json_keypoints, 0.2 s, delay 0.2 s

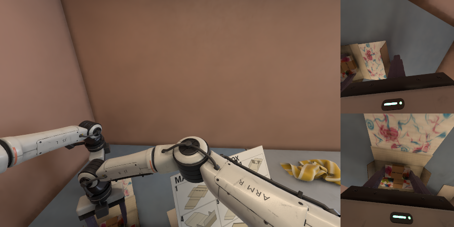R 448 109 24, -7 -1 -100, 12 -99 1, 84. L 656 150 100, 17 2 -98, 98 12 18, 0. Base. Camera 158 -28 578, 88 -29 -39, -31 -95 0
{"right": {"points": [456.2, 110.7, 143.5, 442.0, 160.6, 23.5, 454.1, 57.3, 24.2]}, "left": {"points": [635.3, 147.7, 218.4, 666.0, 151.1, 102.0, 646.4, 148.8, 98.5]}, "base": [0.0, 0.0, 0.000]}

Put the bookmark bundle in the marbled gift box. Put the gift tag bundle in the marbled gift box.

{"right": {"points": [456.0, 109.8, 137.3, 441.0, 167.7, 17.5, 454.5, 49.8, 17.6]}, "left": {"points": [635.0, 147.3, 218.5, 665.8, 150.7, 102.2, 646.2, 148.4, 98.7]}, "base": [0.1, 0.0, 0.000]}
